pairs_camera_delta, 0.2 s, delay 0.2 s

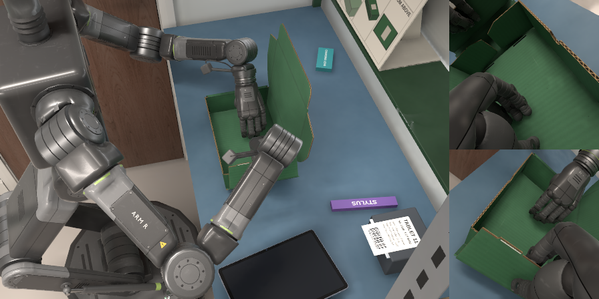R 88 54 1154, 6 68 73, -19 -71 67, 0, tips 14 36 125, 21 49 125, 4 51 124, -13 50 122, -28 52 110. L 57 -62 1348, 5 62 78, -17 -77 62, 28, tips 14 -26 124, 21 -68 125, 4 -69 125, -12 -70 121, -27 -72 109. Base. Camera 1036, -4 -62 -78

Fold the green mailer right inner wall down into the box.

R: position x=-11 y=-44 z=+31 rotation rx=-14.2 ry=+2.5 rz=-1.2 thumb thumb_x=+0 thumb_y=+4 thumb_z=-1 index index_x=+0 index_y=-1 index_z=+0 middle middle_x=+0 middle_y=+0 middle_z=+0 ring ring_x=+0 ring_y=-1 ring_z=+0 little little_x=+1 little_y=-1 little_z=+0 | L: position x=-1 y=+3 z=+7 rotation rx=+0.2 ry=-0.3 rz=+0.1 grip=+7 thumb thumb_x=+2 thumb_y=+4 thumb_z=+1 index index_x=+0 index_y=-6 index_z=+1 middle middle_x=+0 middle_y=+0 middle_z=+0 ring ring_x=+0 ring_y=+0 ring_z=+0 little little_x=+0 little_y=+0 little_z=+0 | base forward=+0 left=+0 turn_left=+0.0
